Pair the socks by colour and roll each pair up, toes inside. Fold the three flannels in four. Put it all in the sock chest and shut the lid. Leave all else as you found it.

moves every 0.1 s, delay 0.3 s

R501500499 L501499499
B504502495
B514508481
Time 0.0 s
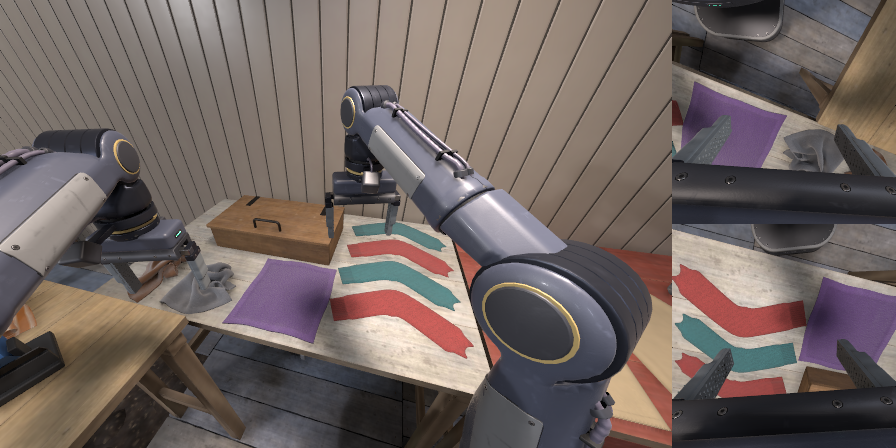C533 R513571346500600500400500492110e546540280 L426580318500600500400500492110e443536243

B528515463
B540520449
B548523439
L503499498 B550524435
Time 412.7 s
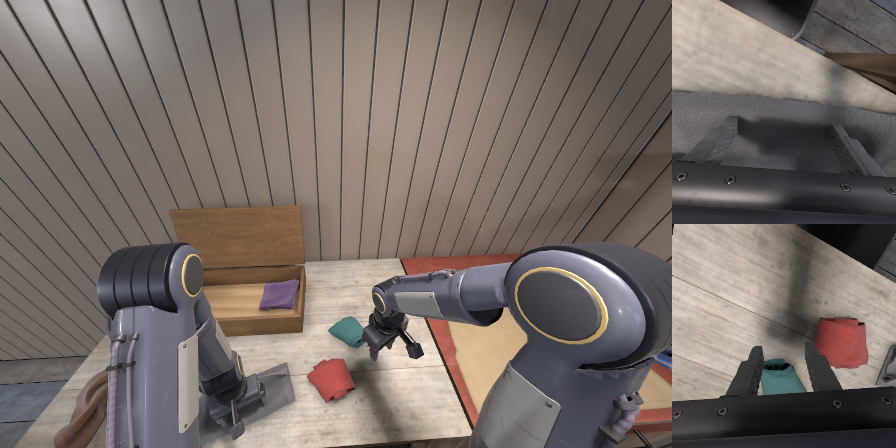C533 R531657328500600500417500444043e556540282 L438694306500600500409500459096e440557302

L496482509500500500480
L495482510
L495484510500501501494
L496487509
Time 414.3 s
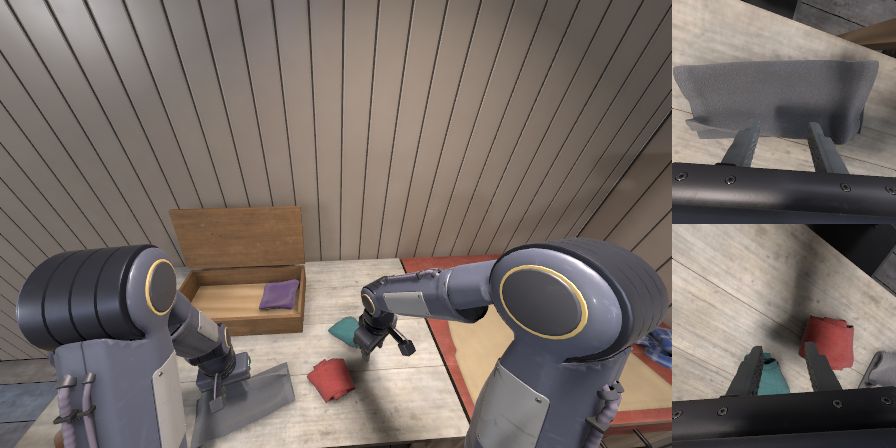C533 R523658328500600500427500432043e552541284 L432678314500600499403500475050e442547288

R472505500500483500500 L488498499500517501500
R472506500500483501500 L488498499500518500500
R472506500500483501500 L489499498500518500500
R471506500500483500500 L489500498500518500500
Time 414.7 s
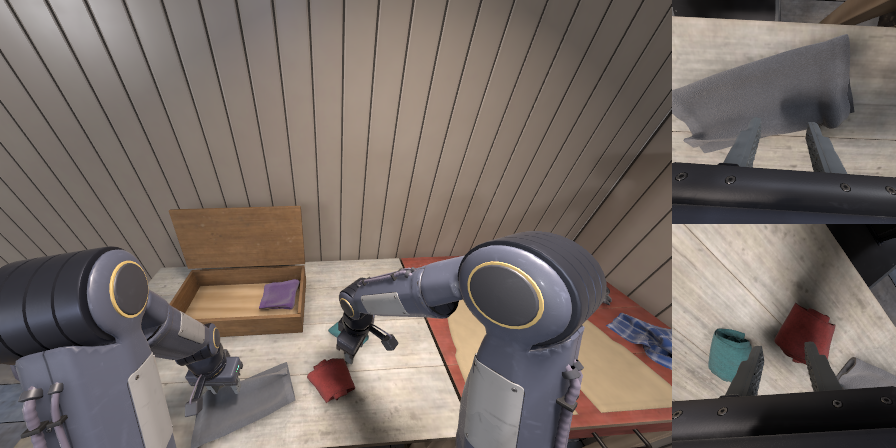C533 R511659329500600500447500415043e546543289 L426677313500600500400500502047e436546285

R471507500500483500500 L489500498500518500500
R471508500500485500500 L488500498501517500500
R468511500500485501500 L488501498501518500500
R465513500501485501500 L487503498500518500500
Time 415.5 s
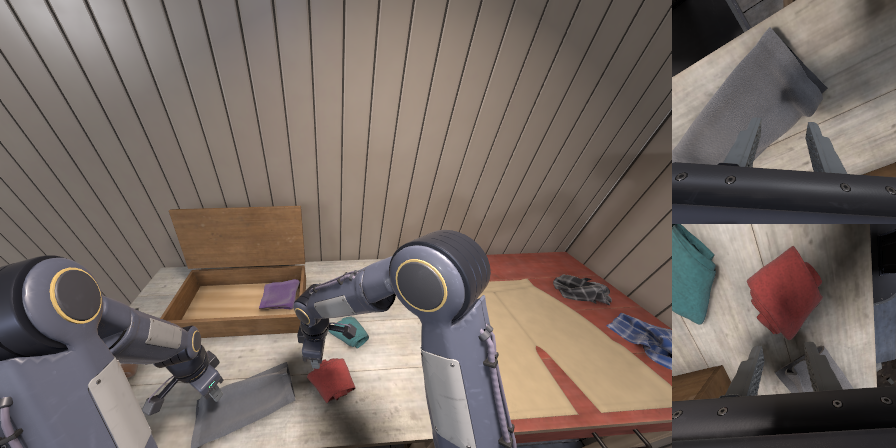C533 R485667329500600500492500400043e530551299 L416678313500600500415500552047e424547282

R468520501501485501500 L489509497500517500500
R473520500500486501500 L491509498500518500500
R478520500500485500500 L493510498500518500500
R485519500500486500500 L495510498500517500500
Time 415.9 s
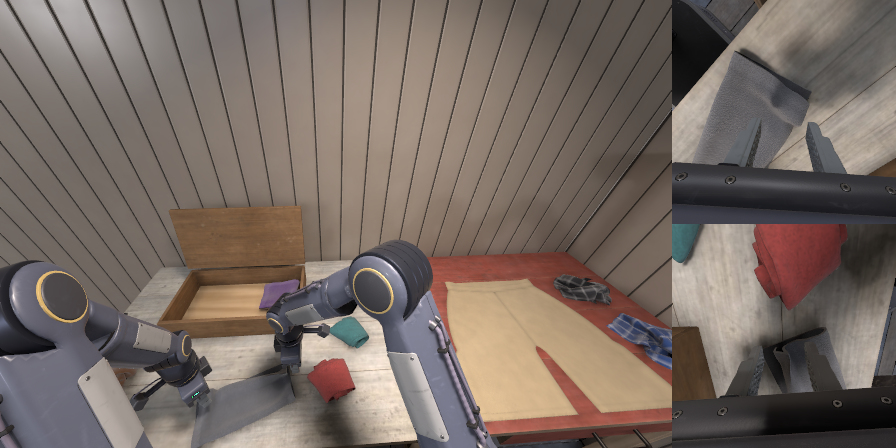C533 R470675330500600500514500401043e518560305 L410681312500600500431500573047e419550283

R492517500500489501500 L497510498500513500500
R497517499500493501500 L499510499500509501500
R500516499 L501512499
R501515500 L501513499
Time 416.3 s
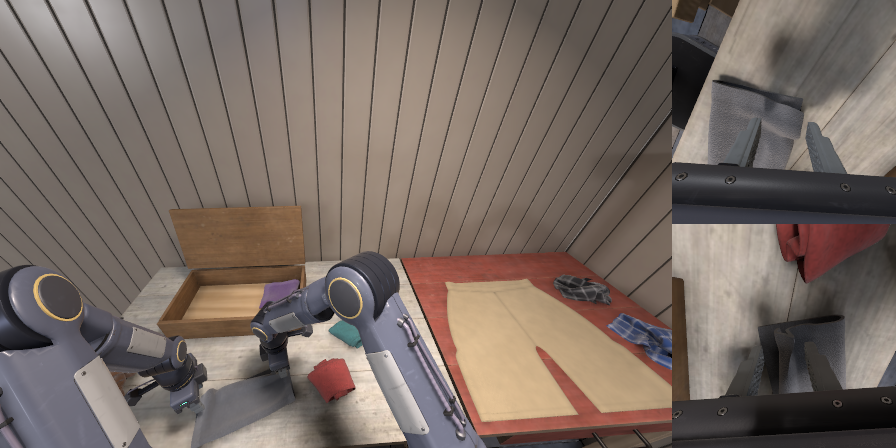C533 R460684330500600500535500406043e511569309 L407686311500600500452500588047e413554285

R501514500 L501513499
R501511499 L501511499
R501508499 L501508499
R501505499 L501506499501500500497
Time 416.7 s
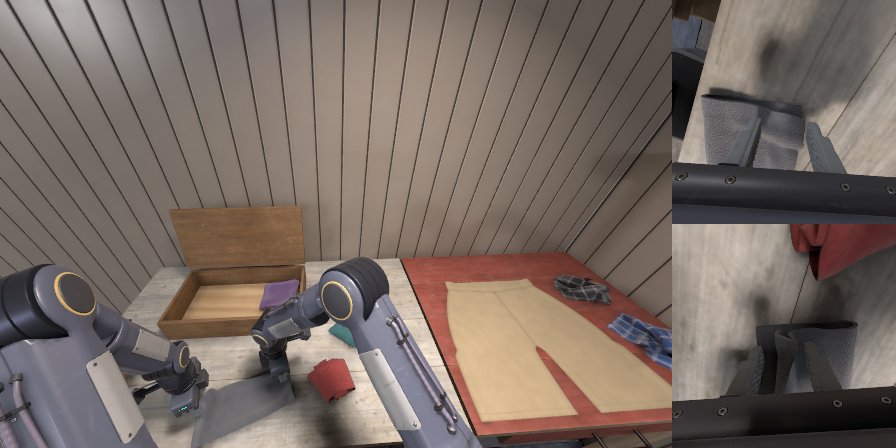C533 R459691330500600500541500409043e508574311 L406691311500600500460500591047e412557289

L501502500501500500509
R501500499 L501500499500500500500
hold
hold
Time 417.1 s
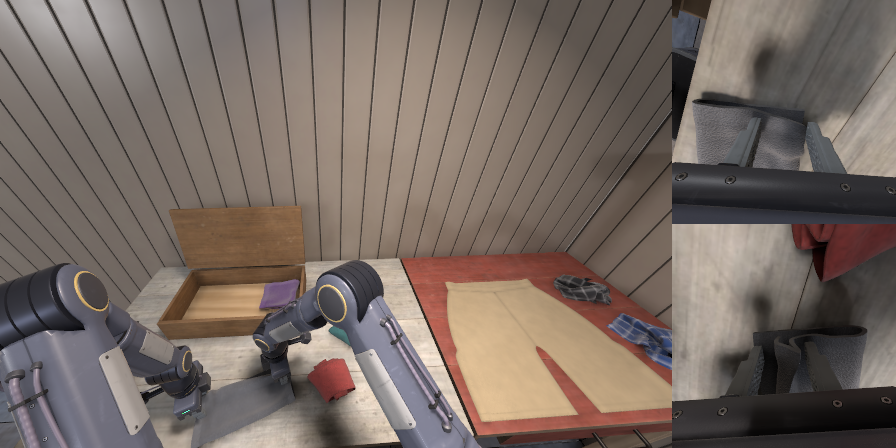C533 R459695330500600500541500409043e506576312 L406695311500600500459500591047e411561293

hold
hold
hold
hold
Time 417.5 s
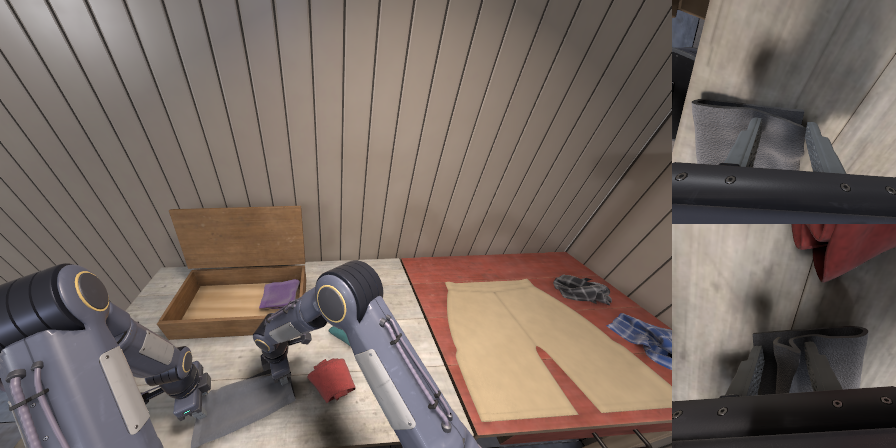C533 R459695330500600500541500409043e506577312 L406696311500600500459500591046e411561293

hold
L502499500
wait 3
R501500499501500500490 L502499497500500500490
R501500499501500500480 L503499494500500500490
L503499493500500500490
R501499500500500500476 L503499493
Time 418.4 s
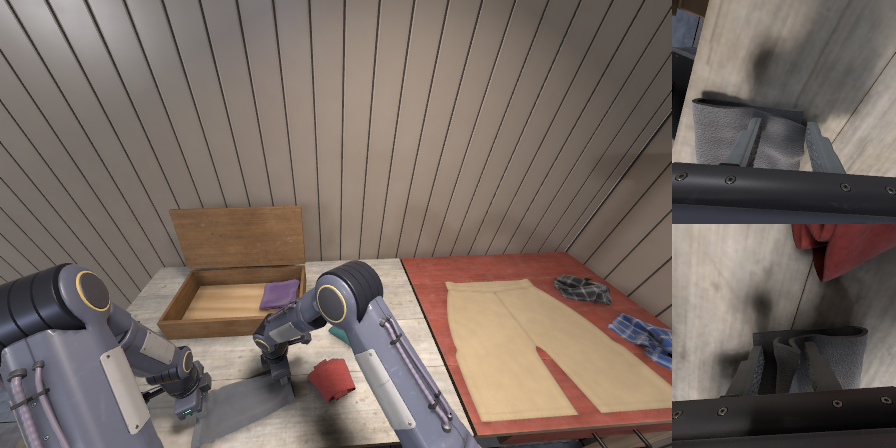C533 R459695330500600500541500409043e506577312 L406696311500600500459500591046e411561293

L503499494500500500490
R501499499500500500492 L504499494500500500490
R501499499500500500492 L503499494500500500490
L502500495500500500490
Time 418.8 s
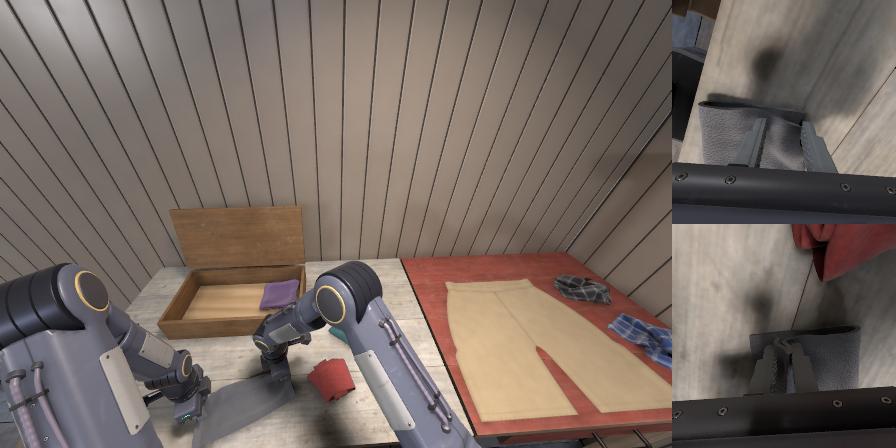C533 R459695330500600500541501409015e506576312 L407696308500600500459500591030e411560293

L502500497500500500490
hold
R501500499 L501499500500500500492
L500499500500500500492
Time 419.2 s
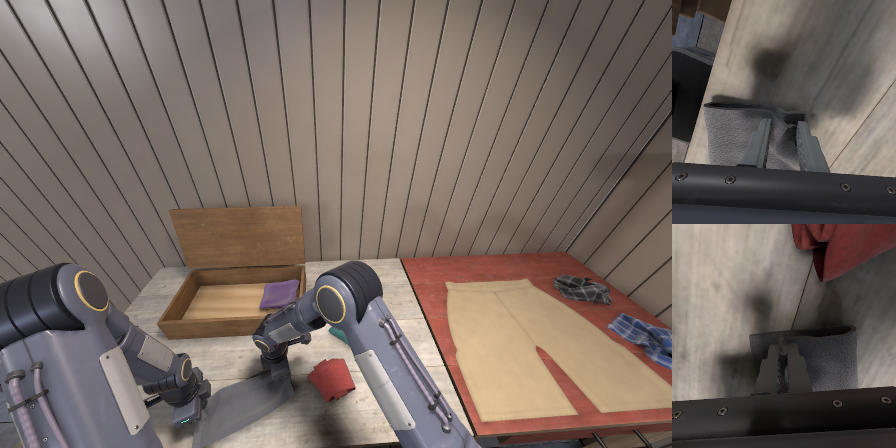C533 R459695330500600500541500409006e506576312 L408696307500600500459500591022e411560292

L500499500501500501494
L501499499501500501494
L502500499500500500494
L501500499
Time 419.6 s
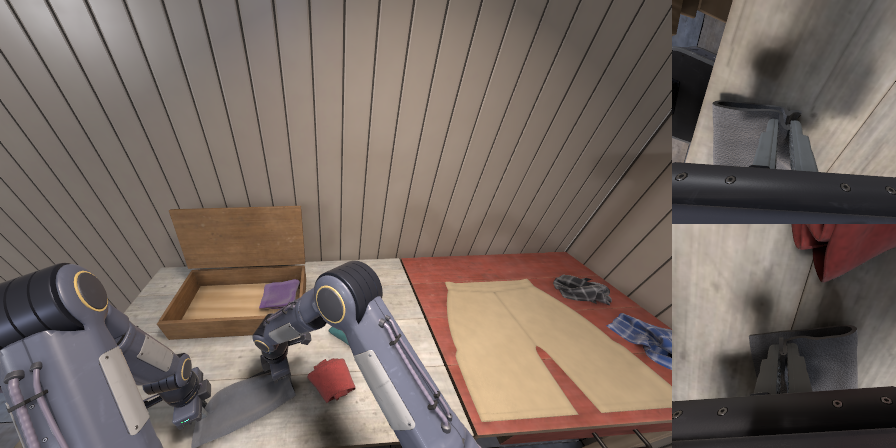C533 R459695330500600500541500409007e506577312 L408696307500600500459500591011e411560292

hold
hold
hold
hold
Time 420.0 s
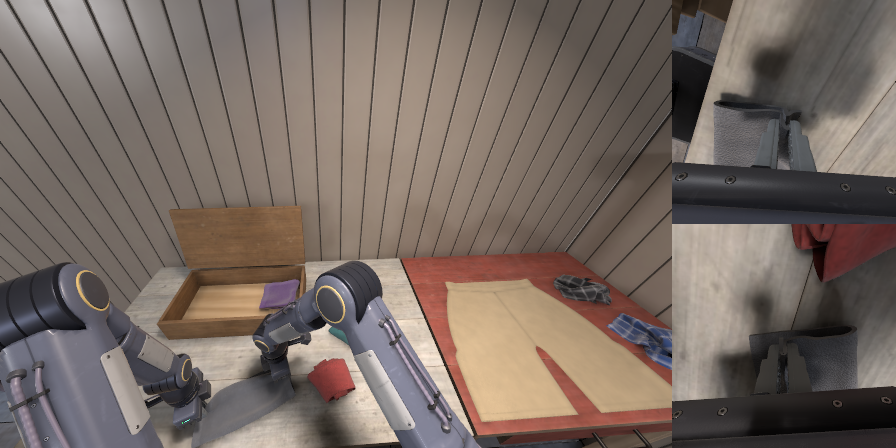C533 R459695330500600500541500409006e506577312 L408696307500600500459500591009e412560292

L500498501500500500510
L500496502
L500496502
L500496501
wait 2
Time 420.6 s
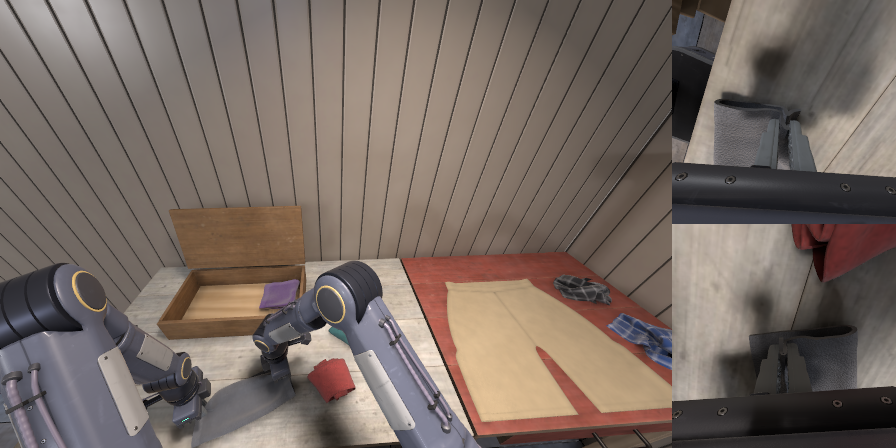C533 R459695330500600500541500409007e506576312 L408695307500600500459500591011e411559292

L501499499
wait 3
L502499497500500500480
L502499496
L502499497
L502499498
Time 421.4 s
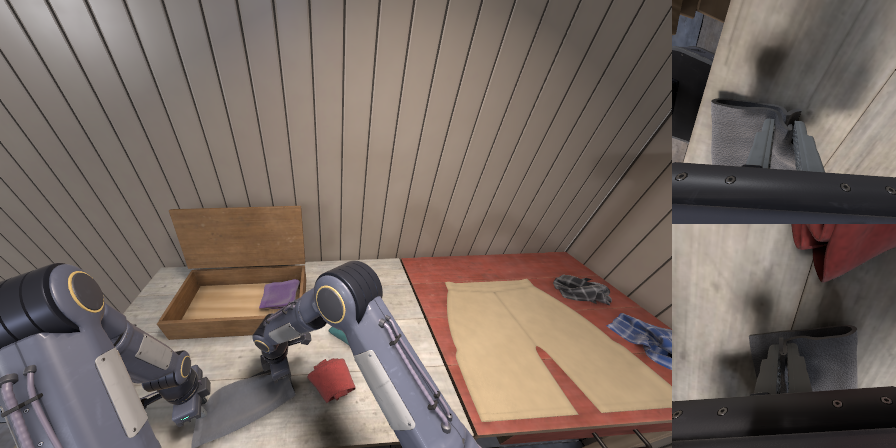C533 R459695330500600500541500409006e506576312 L408694307500600500459500591020e411559291

hold
hold
hold
hold
